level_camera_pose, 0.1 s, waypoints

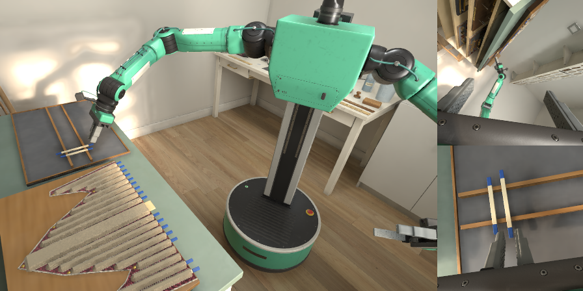R -441 577 818, -40 87 -30, -61 0 79, 16. L 466 501 392, -97 8 21, -19 -82 -54, 110. Base. Camera 628, 5 57 82, 100 -8 0
R390644454460587470439500579016 L616625348403508521481418446110 B500500500

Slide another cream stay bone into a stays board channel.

R389649454460587470439500579016 L617625348403508521481418446110 B500501500
